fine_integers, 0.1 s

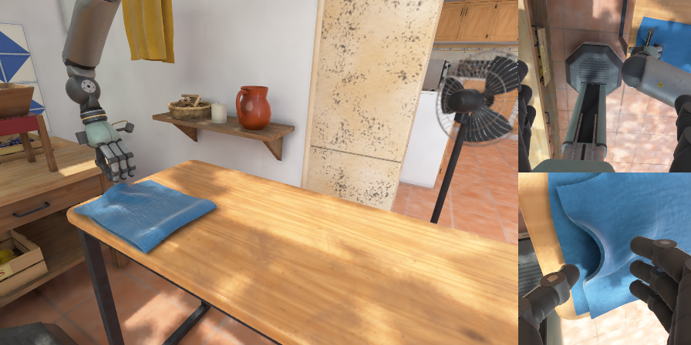R 416 -237 840, 0 -32 -95, 0 -95 32, 46, tips 0 -32 145, 23 31 147, 0 31 147, -23 31 147. L 483 -63 1328, 0 0 -100, 0 -100 0, 126, tips 0 76 145, 23 -74 147, 0 -74 147, -23 -74 147. Camera 18 -933 1154, 79 47 -39, 52 -86 2
41648,-23726,84041,28149,15,-56,4552,0,-3237,14470,2303,3106,14675,0,3084,14664,-2303,3072,14658,48268,-6278,132850,-31393,20,43,12610,0,7573,14486,2303,-7405,14655,0,-7405,14655,-2303,-7405,14655

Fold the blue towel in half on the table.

41881,-23869,82797,26825,-4,26,4600,0,-3222,14481,2303,3116,14618,0,3117,14669,-2303,3043,14669,48159,-6340,132888,-31404,21,16,12610,0,7573,14486,2303,-7405,14655,0,-7405,14655,-2303,-7405,14655
